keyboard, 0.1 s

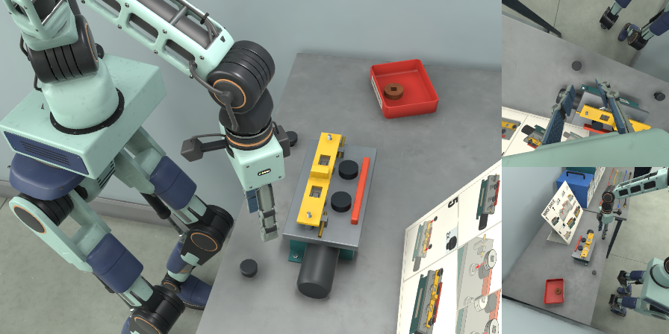R -56 739 559, 0 100 0, -35 0 94, 50. Camera 862, -7 74 67, 100 10 0

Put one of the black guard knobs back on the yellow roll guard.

> a8 f16 s7 q5
